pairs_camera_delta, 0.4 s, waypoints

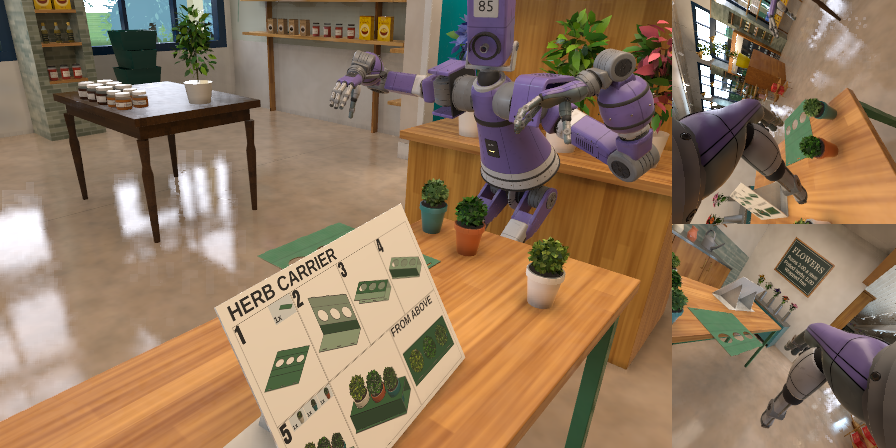R 32 -369 1663, -22 97 2, -33 -5 -94, 96, tips 15 -12 123, 21 106 124, 4 106 125, -13 107 122. L 505 -220 1248, -33 94 -5, 89 29 -34, 96, tips 15 12 123, 21 -106 124, 4 -106 125, -13 -107 122. Base. Camera 588, 1 -92 -40

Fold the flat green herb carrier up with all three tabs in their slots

R: position x=+0 y=+0 z=+0 thumb thumb_x=+0 thumb_y=+0 thumb_z=+0 index index_x=+0 index_y=+0 index_z=+0 middle middle_x=+0 middle_y=+0 middle_z=+0 ring ring_x=+0 ring_y=+0 ring_z=+0 | L: position x=+0 y=+0 z=+0 | base forward=+13 left=-18 turn_left=+1.9
